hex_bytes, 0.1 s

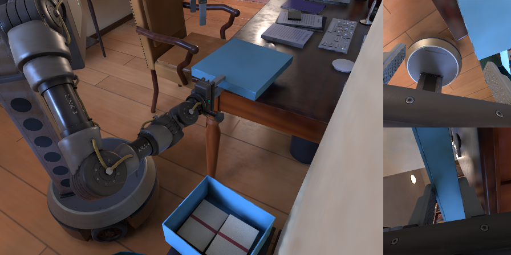R 84 539 774, 61 1 79, 0 100 0, 33. L 9 379 965, 0 100 0, 25 0 -97, 110. Camera 1360, -2 69 72, 100 3 0

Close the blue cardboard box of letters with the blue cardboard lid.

83B7D37437F78E380DFD28007FF800800800800000
